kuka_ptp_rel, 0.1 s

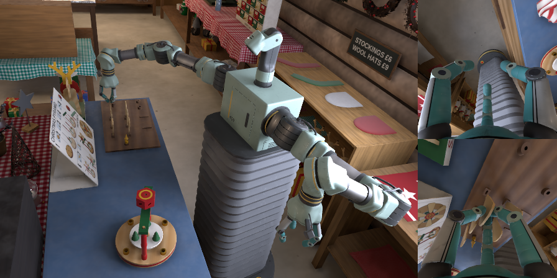R joints 95 71 -114 49 -102 91 -39, 427 -691 136, 0 0 -100, -98 21 -1, 0, tips 0 -11 146, 6 4 145, -5 4 145. L joints 111 104 -80 127 -141 155 -46, 223 493 310, 1 -1 -100, 99 -11 1, 55, tips 0 36 147, 31 -18 147, -30 -18 147. Torso joints 457. Base. Camera 798 874 1066, -44 -68 -59, -87 48 10

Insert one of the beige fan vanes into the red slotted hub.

R: PTP_REL {A1 0.92, A2 0.18, A3 -0.30, A4 0.26, A5 -0.62, A6 1.07, A7 -0.82}
R: GRIP(6.4)
L: GRIP(54.4)
